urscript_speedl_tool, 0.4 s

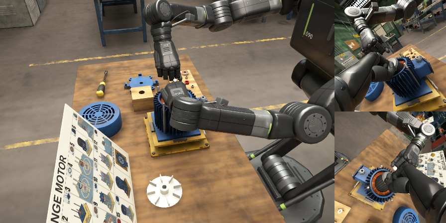R 14 466 732, 5 99 15, 23 13 -96, 0, tips 35 65 102, 21 42 64, 5 40 64, -10 37 59, -22 37 54. L 31 502 647, -1 87 50, 20 49 -85, 0, tips 35 -65 102, 21 -42 63, 5 -41 64, -10 -38 59, -22 -37 54. Base. Camera 702, -1 64 77, 100 1 0

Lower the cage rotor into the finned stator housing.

speedl(in_tool([-0.009, 0.016, 0.013, 0.01, 0.00, 0.09]), a=5) # right
rq_move(255) # right
set_thumb([0.000, 0.000, 0.000]) # right
set_index([0.000, 0.000, 0.000]) # right
set_middle([0.000, 0.000, 0.000]) # right
set_ring([0.000, 0.000, 0.000]) # right
set_little([0.000, 0.000, 0.000]) # right
speedl(in_tool([-0.009, -0.033, 0.006, 0.09, -0.04, 0.01]), a=5) # left
rq_move(255) # left
set_thumb([0.000, 0.000, 0.000]) # left
set_index([0.000, 0.000, 0.000]) # left
set_middle([0.000, 0.000, 0.000]) # left
set_ring([0.000, 0.000, 0.000]) # left
set_little([0.000, 0.000, 0.000]) # left
set_base([0.000, 0.000, 0.000])
